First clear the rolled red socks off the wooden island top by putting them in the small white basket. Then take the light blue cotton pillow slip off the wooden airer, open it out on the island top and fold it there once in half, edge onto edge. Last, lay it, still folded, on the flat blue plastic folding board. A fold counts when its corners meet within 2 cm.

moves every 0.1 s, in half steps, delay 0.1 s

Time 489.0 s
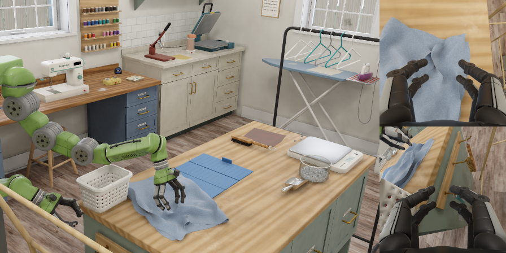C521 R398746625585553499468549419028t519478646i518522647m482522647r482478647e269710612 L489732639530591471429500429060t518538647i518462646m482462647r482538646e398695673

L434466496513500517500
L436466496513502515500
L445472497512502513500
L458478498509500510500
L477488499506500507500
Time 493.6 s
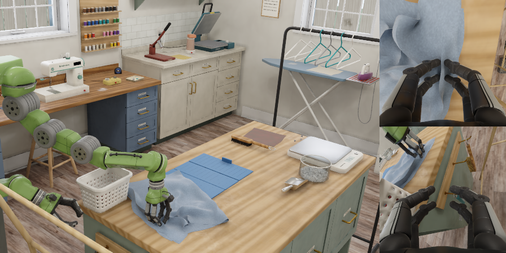C521 R398746625585553499468549419028t519478646i518522647m482522647r482478647e269710612 L479750632507599492428500431006t518510647i518488647m482490647r482510647e402688662

Lm500506500r500494500
Li500499500m500508499r500493499
Lt500499500i500502499m500505498r500495498
Lt500486494i500520491m500523487r500478488
Lt500495500i500505500m500505498r500495498
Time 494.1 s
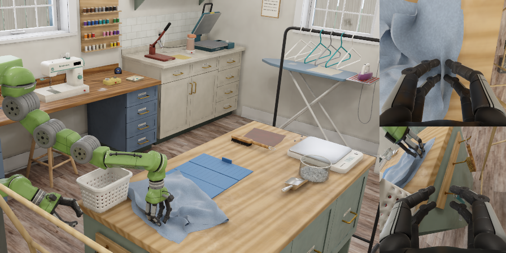C521 R398746625585553499468549419028t519478646i518522647m482522647r482478647e269710612 L479750632507599492428500431008t518511646i518487646m482492648r482509648e402688662

Lt500497501r500496499
Lt500492496i500512495m500519491r500481491
Lt500478487i500530481m500537476r500463477
Lt500468477i500543466m500549459r500451460
Lt500468478m500548460r500451461
Li500542468
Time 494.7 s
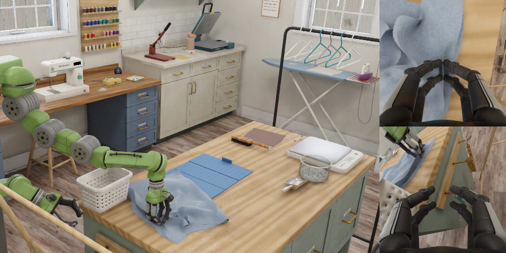C521 R398746625585553499468549419028t519478646i518522647m482522647r482478647e269710612 L479750632507599492428500431000t518507646i518492645m482494648r482508647e402688662

hold
L496498501
L495492504
L491490505
L490488507
L486490510
L485492513
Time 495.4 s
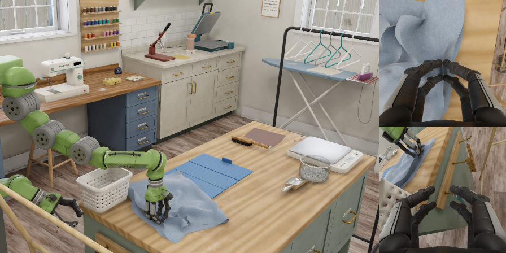C521 R398746625585553499468549419028t519478646i518522647m482522647r482478647e269710612 L478748633508599492428500431000t518507646i518492645m482494648r482508647e400690663

L483496513
L485498513
L486498510
L486498510
L490496507
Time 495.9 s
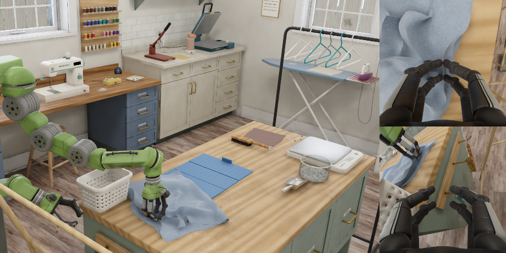C521 R398746625585553499468549419028t519478646i518522647m482522647r482478647e269710612 L475748636508599492428500431000t518507646i518492645m482494648r482508647e397694665

hold
L496496501
hold
hold
L501498502500496500500
L502500506500492500500
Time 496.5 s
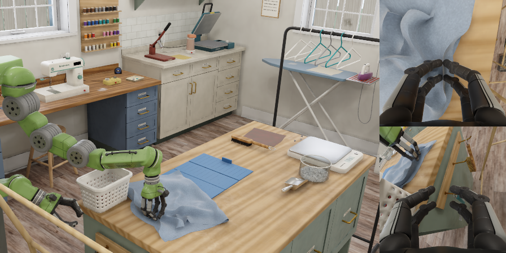C521 R398746625585553499468549419028t519478646i518522647m482522647r482478647e269710612 L475748637507599492429500430000t518507646i518492645m482494648r482508647e397694666

L504500507500488500500
L504500507500488500500
L506500507499488498500
L504500507499490498500
L501500504500494500500
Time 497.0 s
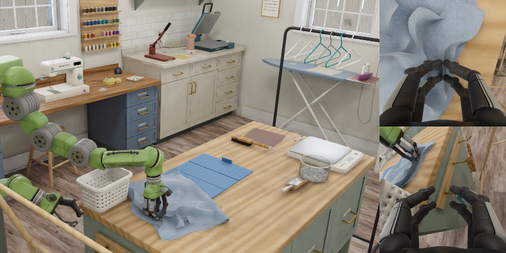C521 R398746625585553499468549419028t519478646i518522647m482522647r482478647e269710612 L477748639508599493436500423000t518507646i518492645m482494648r482508647e398693666

L499498502
hold
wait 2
L496498495500504500500
L495500491500508500500
L494500487500510500500
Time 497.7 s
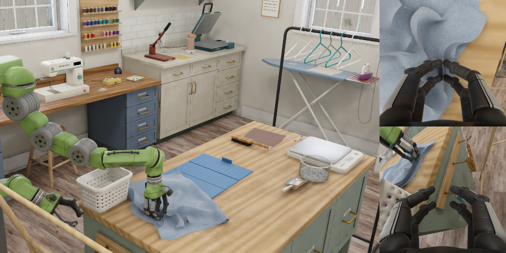C521 R398746625585553499468549419028t519478646i518522647m482522647r482478647e269710612 L477748639508599493435499424000t518507646i518492645m482494648r482508647e398693666

L492500488499512498500
L492500488499512498500
L493500490500510500500
L496498493500506500500
hold
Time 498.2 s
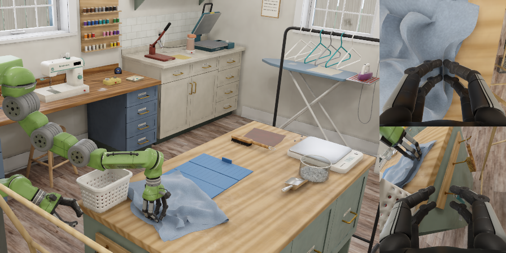C521 R398746625585553499468549419028t519478646i518522647m482522647r482478647e269710612 L476749636507599492428500430000t518507646i518492645m482494648r482508647e398693665

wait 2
Lt500472482i500538473m500544466r500456467
Lt500489492i500519489m500523485r500477485
Lt500509499i500494499m500494497r500505497
Lt500516501i500484501m500483499r500515499
Lt500518502i500481502m500480500r500518500
Lt500512501i500485502m500484501r500515501
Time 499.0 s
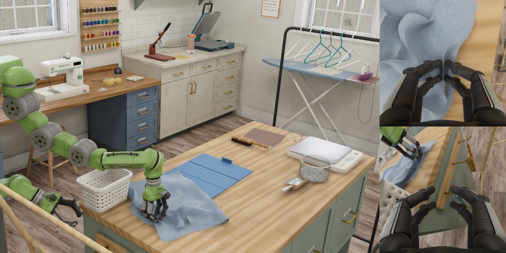C521 R398746625585553499468549419028t519478646i518522647m482522647r482478647e269710612 L476749636507599492428500431017t518518646i518485645m482486646r482515646e398693665

Lt500503500i500495501m500494500r500506500
hold
Lt500497499i500504499m500505499r500495499
Lt500493498i500511497m500512497r500488497
Lt500488496i500518494m500518494r500482494
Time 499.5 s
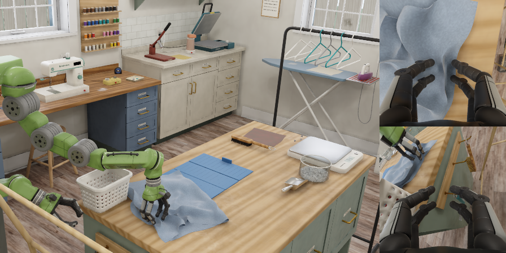C521 R398746625585553499468549419028t519478646i518522647m482522647r482478647e269710612 L476749636507599492428500431027t518522645i518479645m482479645r482521645e398693665

Lt500502501i500497501m500497501r500503501
hold
hold
L496486501t500505501i500492501m500492501r500508501
L496474501t500509501i500490501m500490501r500510501
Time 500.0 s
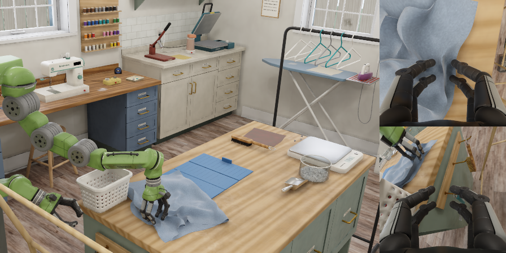C521 R398746625585553499468549419028t519478646i518522647m482522647r482478647e269710612 L476748636507599492428500431032t518524646i518476646m482477646r482524646e398693665

L498462499t500509500i500491500m500490500r500509500e505492496
L498458499i500493500e505486496
L504454499499500498500e508482498
L512458497497500497500m500499500e508478500
L529472493491500490500e516486504
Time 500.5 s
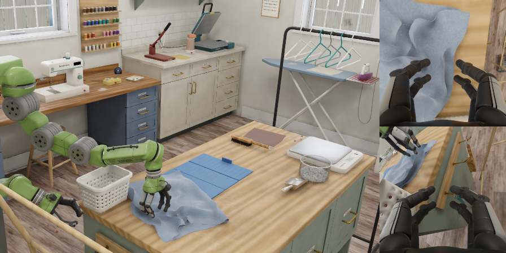C521 R398746625585553499468549419028t519478646i518522647m482522647r482478647e269710612 L477739635509599491428500431050t518533646i518467646m482467646r482532646e399690665

L549478488485500484500
L557484487482498482500
L561482486480498481500
L561484486479498479500
L559484487481498478500
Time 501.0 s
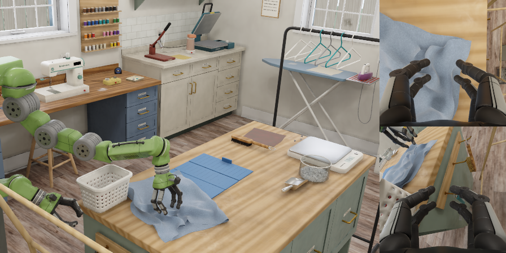C521 R398746625585553499468549419028t519478646i518522647m482522647r482478647e269711612 L492734631523594476429499430050t518533646i518467646m482467646r482533646e404686667

L549486490484500482500
L538490493487500485500
L520494496
hold
hold
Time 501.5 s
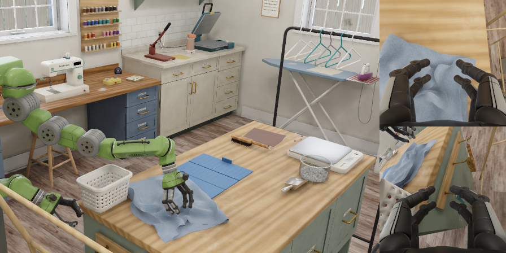C521 R398746625585553499468549419028t519478646i518522647m482522647r482478647e269711612 L501732629532589468429500430050t518533646i518467646m482467646r482533646e407683668

hold
hold
hold
L496498499
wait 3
Re502492501 L503512503498500499500t500499500i500502500m500502500r500498500e501486504
L510528507497500497500t500493499i500510498m500510498r500490498e504484507
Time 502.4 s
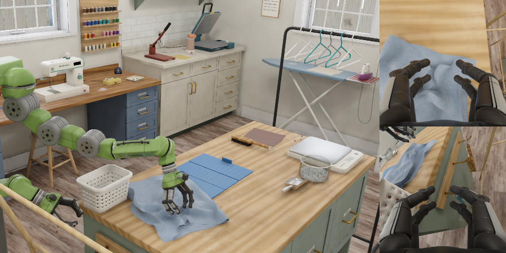C521 R398746625585553499468549419028t519478646i518522647m482522647r482478647e269710612 L501733629532589468429500430050t518533646i518467646m482467646r482533646e406683668

L511536509t500498500i500503500m500502500r500498500e506488507
Re502502499 L505538509t500492499i500511498m500511498r500489498e507500504
L501528504t500502500i500496501m500496501r500504501
L498526501t500502501r500504501
L496524499
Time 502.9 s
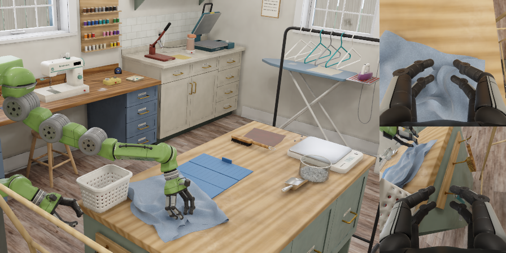C521 R398746625585553499468549419028t519478646i518522647m482522647r482478647e269710612 L504742631533588467429500430038t518528646i518474646m482474646r482526645e408681669

L494526502
L494524502
L496518501
hold
L496502499
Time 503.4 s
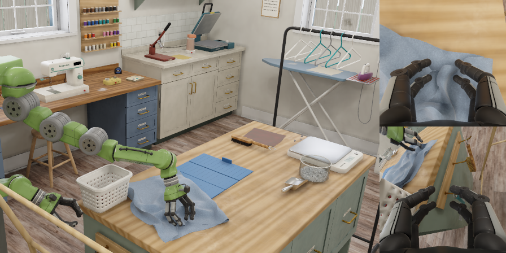C521 R398746625585553499468549419028t519478646i518522647m482522647r482478647e269710612 L504748631533588467429500430046t518531647i518469646m482469646r482531646e408681669

hold
hold
hold
Lt500497499i500502500m500502500r500498500
Lt500494499i500505500m500505500r500495500
Lt500494500
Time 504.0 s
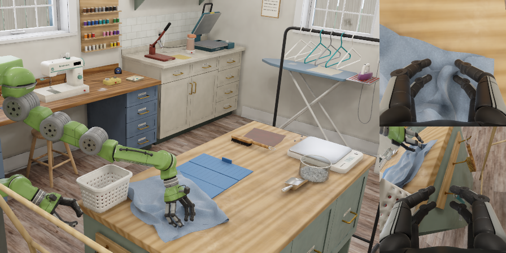C521 R398746625585553499468549419028t519478646i518522647m482522647r482478647e269710612 L504749631533588467429500430042t518528646i518471646m482471646r482529646e409681669

Li500505500m500505500r500495500
Lt500496500i500505500m500504500r500496500
Lt500495500i500505500m500504500r500496500
Lt500495500i500505500m500504500r500496500
Lt500495500i500505500m500504500r500496500
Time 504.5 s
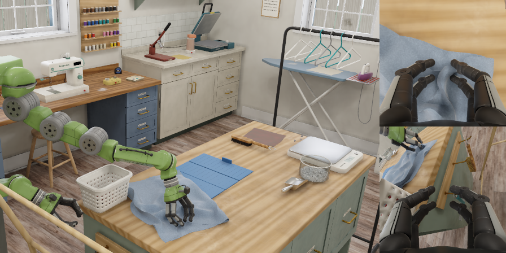C521 R398746625585553499468549419028t519478646i518522647m482522647r482478647e269710612 L504749631533588467429500430026t518521647i518478646m482477646r482523646e409681669

Lt500495500i500505500m500504500r500496500
Lt500495500i500505500m500504500r500496500
Lt500495500i500505500m500504500r500496500
Lt500495500i500505500m500504500r500496500
Lt500495500i500505500m500504500r500495500
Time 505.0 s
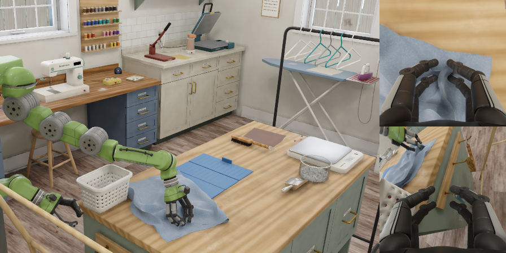C521 R398746625585553499468549419028t519478646i518522647m482522647r482478647e269710612 L504749631533588467429500430012t518513647i518485647m482483646r482517646e409681669

Lt500495500i500505500m500504500r500495500
Lt500495500i500505500m500505500r500495500
Lt500495500i500505500m500505500r500495500
Lt500495500i500505500m500505500r500495500
Lt500495500i500505500m500505500r500495500
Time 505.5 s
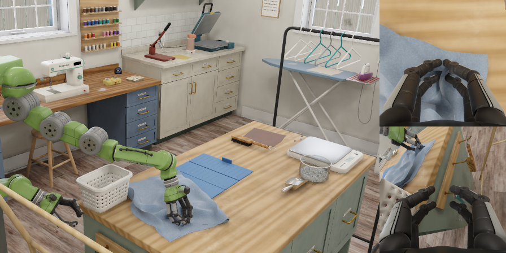C521 R398746625585553499468549419028t519478646i518522647m482522647r482478647e269710612 L504748631533588467429500430000t518506647i518491647m482488647r482512647e409681669

Lt500495500i500506500m500505500r500494500
Lt500495499i500507499m500506499r500494499
Li500508499m500506500r500493499
Li500508498m500507499r500492499
Lm500507499r500497499
Lt500492496i500513494m500511495r500490495
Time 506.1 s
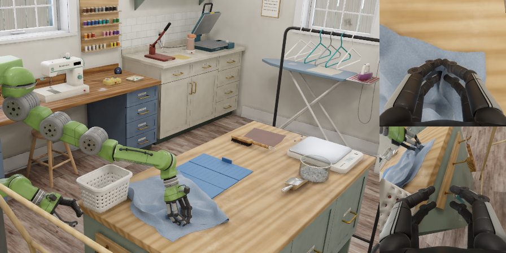C521 R398746625585553499468549419028t519478646i518522647m482522647r482478647e269710612 L504748631533588467429500430000t518505648i518493649m482491649r482509649e409681669

Lt500479488i500531481m500529483r500471483
Lt500469479i500544466m500542469r500457469
Lt500465474i500549458m500546462r500452461
Lt500466475r500453462
Lm500545463
